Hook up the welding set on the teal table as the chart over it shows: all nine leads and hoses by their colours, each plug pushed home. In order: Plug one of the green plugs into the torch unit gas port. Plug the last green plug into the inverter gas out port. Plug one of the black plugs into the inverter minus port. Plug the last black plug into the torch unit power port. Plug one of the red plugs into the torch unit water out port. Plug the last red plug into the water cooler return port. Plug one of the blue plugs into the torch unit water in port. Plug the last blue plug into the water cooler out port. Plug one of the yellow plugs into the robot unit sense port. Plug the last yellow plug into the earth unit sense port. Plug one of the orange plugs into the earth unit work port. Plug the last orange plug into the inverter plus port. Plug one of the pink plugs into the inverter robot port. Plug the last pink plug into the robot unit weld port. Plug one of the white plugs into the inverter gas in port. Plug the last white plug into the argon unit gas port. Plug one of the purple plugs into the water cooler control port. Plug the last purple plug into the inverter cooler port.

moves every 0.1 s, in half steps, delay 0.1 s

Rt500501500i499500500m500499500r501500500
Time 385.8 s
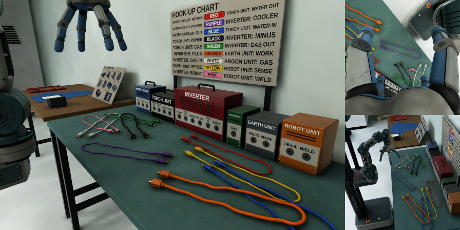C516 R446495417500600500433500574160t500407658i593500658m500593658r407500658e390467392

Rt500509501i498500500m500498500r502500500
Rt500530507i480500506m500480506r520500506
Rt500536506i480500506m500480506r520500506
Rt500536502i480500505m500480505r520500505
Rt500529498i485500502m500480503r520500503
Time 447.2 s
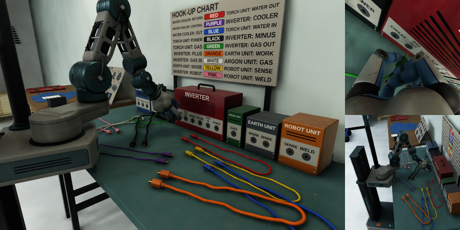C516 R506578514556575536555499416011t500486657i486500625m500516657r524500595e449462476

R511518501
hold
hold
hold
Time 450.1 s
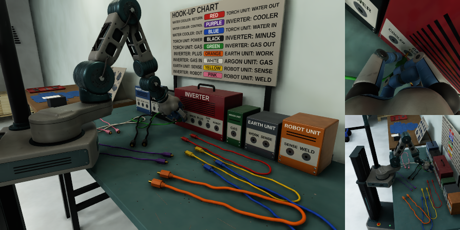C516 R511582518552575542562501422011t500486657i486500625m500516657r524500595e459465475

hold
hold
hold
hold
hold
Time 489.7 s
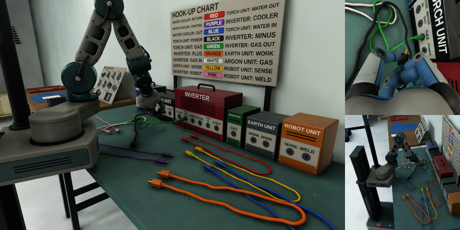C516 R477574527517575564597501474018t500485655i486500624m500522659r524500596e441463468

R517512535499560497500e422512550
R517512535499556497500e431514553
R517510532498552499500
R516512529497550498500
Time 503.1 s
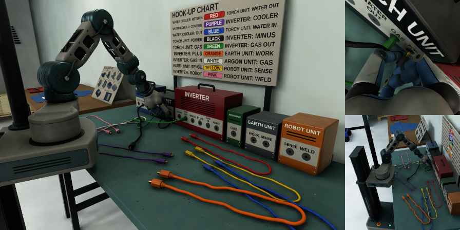C516 R489582542547581534559500419018t500484657i486500624m500521660r524500596e429472489

R509500509
hold
R504498505
R500498500
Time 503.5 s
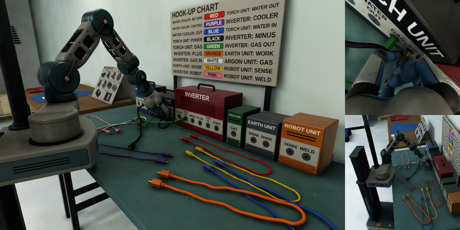C516 R489582542547581535559500419018t500484657i486500624m500521660r524500596e429472489

R498500499
R500500500
hold
hold
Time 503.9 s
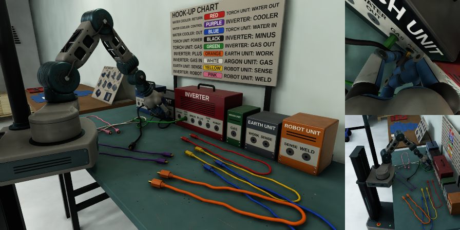C516 R489582541548581534558500419018t500484658i486500624m500521660r524500596e428471489

R501500503500500500500
hold
hold
hold
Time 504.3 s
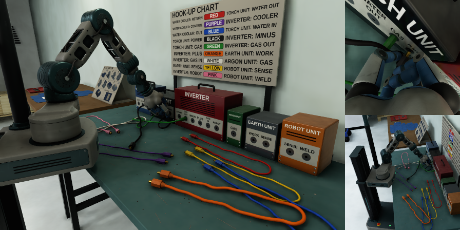C516 R489582541548581534559500419018t500484658i486500624m500521660r524500596e428471489

R499502502
R498504503
R500504504
R502502505
R507502508
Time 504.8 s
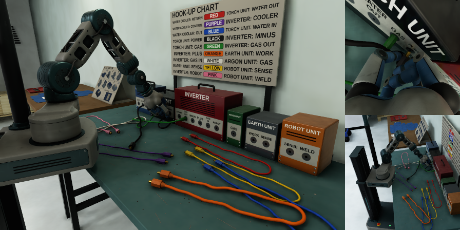C516 R489583541548581534558500419018t500484658i486500624m500521660r524500596e428472489

R509500509
hold
hold
R505500507
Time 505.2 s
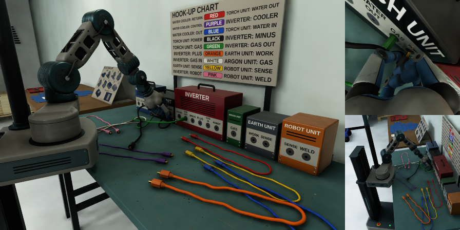C516 R490583542547581534559500419018t500484657i486500624m500521660r524500596e429472489

hold
hold
R505498507
hold
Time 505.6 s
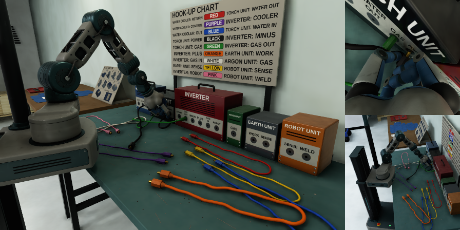C516 R490583542547581534559500419018t500484657i486500624m500521660r524500596e429472489

hold
R507498508
R508498511
hold
hold
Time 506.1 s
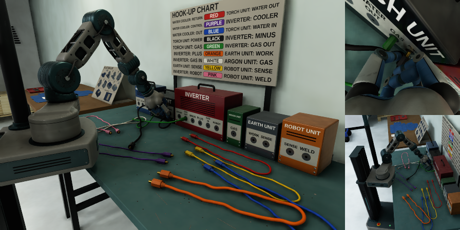C516 R490583542547581534559500419018t500484657i486500624m500521660r524500596e429472489

R504498505
R502498501
R498500499
R497500496
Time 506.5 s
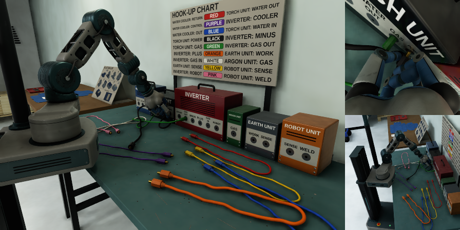C516 R490583542547581534559500419018t500484658i486500624m500521660r524500596e429472489

R497500496
hold
hold
hold
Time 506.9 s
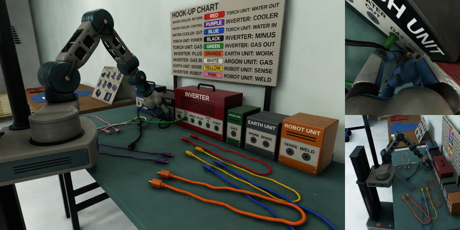C516 R489583541548581534559500419018t500483658i486500624m500521660r524500596e429472489

R495496502
R492494502
R494494503
R498496508501498498500
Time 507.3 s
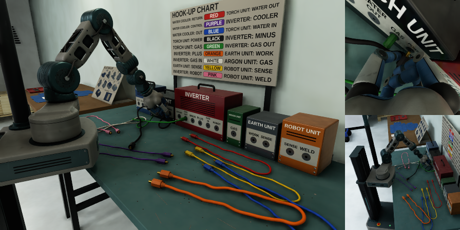C516 R489582541548581534558500419018t500484658i486500624m500521660r524500596e428471489

hold
hold
hold
hold
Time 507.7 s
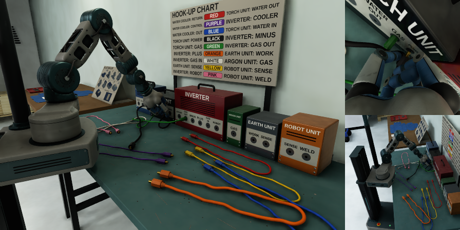C516 R489582542548580535559499419018t500484658i486500624m500521660r524500596e428471489

hold
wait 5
R501500503
hold
hold
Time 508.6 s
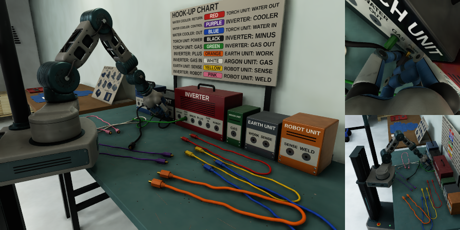C516 R489582542548580535559499419018t500484658i486500624m500521660r524500596e428471489

hold
hold
hold
R500500504
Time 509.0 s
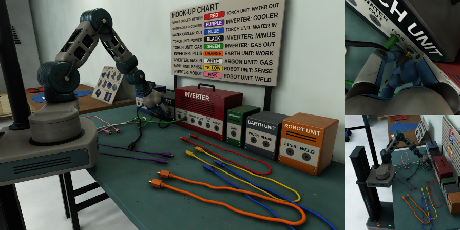C516 R489582542548580535559499419018t500484658i486500624m500521660r524500596e428471489

R503500506
R505500507
R509500509
hold
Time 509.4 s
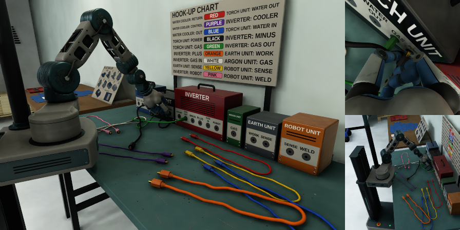C516 R489581542548580535559499419018t500484658i486500624m500521660r524500596e428471489

hold
R506502506500502500500
hold
hold
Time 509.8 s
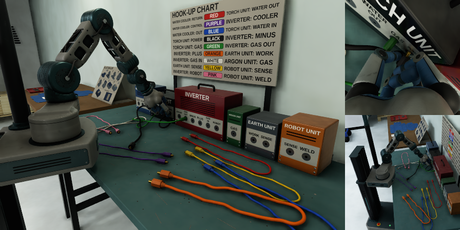C516 R490581543548581535559499420018t500484657i486500624m500521660r524500596e428471489

hold
R505500507
R507500508
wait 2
R504500505
R501500503
R498500499
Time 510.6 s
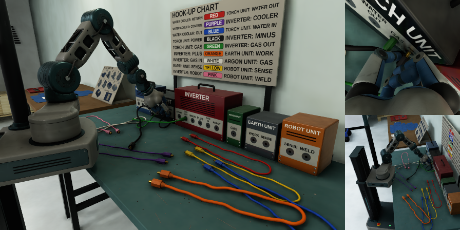C516 R490581543548581535559499420018t500484657i486500624m500521660r524500596e428471489

R495500497
hold
hold
hold
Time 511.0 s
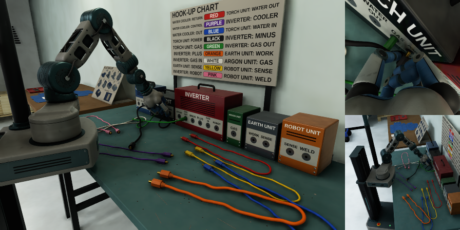C516 R489581542548581535559499419018t500484658i486500624m500521660r524500596e428471489

R499506502
R499510502e496510503
R501508503
R503506504
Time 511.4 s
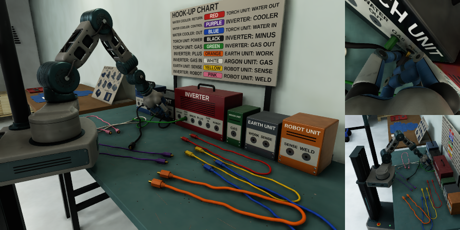C516 R489582542548581535559500419018t500484658i486500624m500521660r524500596e427472489

R507506508
R509504509
R506502510
R504502509
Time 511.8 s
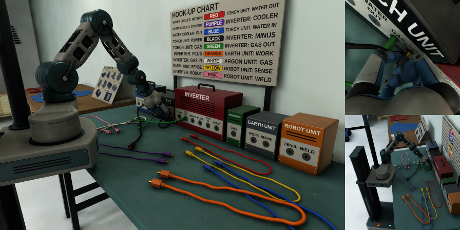C516 R489582542548581535559500419018t500485657i486500624m500521660r524500596e428472489

hold
hold
R504502509
R506502510
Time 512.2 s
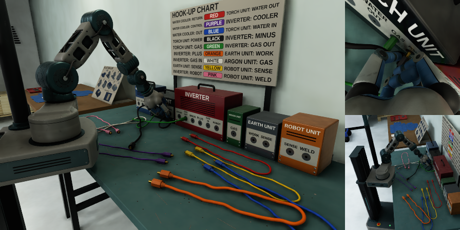C516 R489583542548581535559499420018t500485657i486500624m500522660r524500596e428472489

hold
hold
R503500506
R502500501
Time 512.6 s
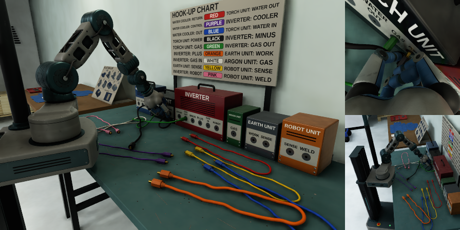C516 R490582542548581535560499420018t500485657i486500624m500522660r524500596e428472489

R498500499
R497500496
hold
hold
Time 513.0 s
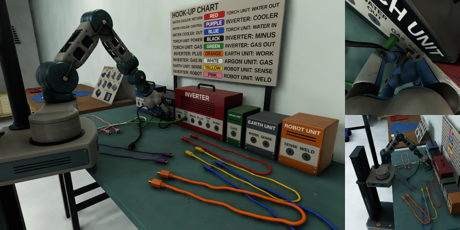C516 R489582542548581535559499419018t500484657i486500624m500521660r524500596e428472488

hold
hold
hold
hold
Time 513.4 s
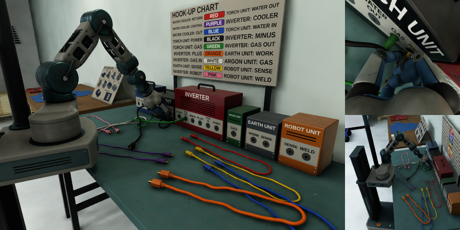C516 R489582542548581534559499419018t500484657i486500624m500521660r524500596e428472489

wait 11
R502498501
hold
R503498504
R506498506
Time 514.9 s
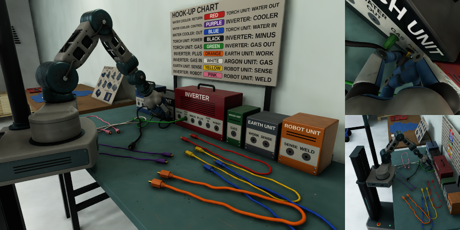C516 R489582541548581534559499419018t500484657i486500624m500521660r524500596e428472488

R507498508
R505500507
R504500505
hold
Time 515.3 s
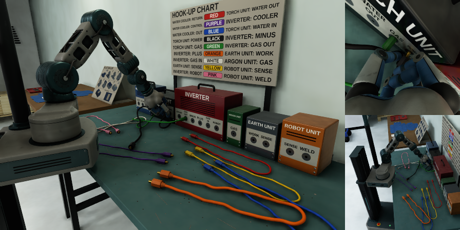C516 R490582542548581534559499419018t500484657i486500624m500521660r524500596e428472489

hold
hold
R504498505
R506498506
